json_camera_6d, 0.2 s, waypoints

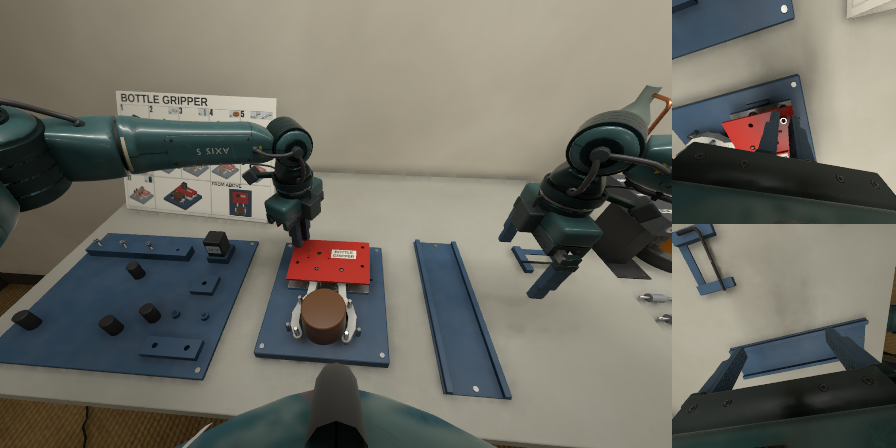R 311 62 443, 0 74 67, -9 66 -74, 110. L -72 28 544, 0 74 67, 54 -57 62, 14. Base. Head 0 42. Camera 1279, 0 -74 -67
{"right": {"position": [0.311, 0.062, 0.443], "rotation": [0.996, 0.062, -0.069, -0.093, 0.665, -0.741], "gripper": 0.110}, "left": {"position": [-0.072, 0.028, 0.544], "rotation": [-0.844, -0.358, 0.399, 0.536, -0.569, 0.624], "gripper": 0.014}, "base": [0.000, 0.000, 0.000], "head": [0.001, 0.733]}

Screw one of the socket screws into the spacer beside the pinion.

{"right": {"position": [0.311, 0.062, 0.443], "rotation": [0.996, 0.062, -0.069, -0.093, 0.665, -0.741], "gripper": 0.110}, "left": {"position": [-0.072, 0.028, 0.544], "rotation": [-0.999, -0.027, 0.031, 0.042, -0.672, 0.739], "gripper": 0.014}, "base": [0.000, 0.000, 0.000], "head": [-0.002, 0.733]}
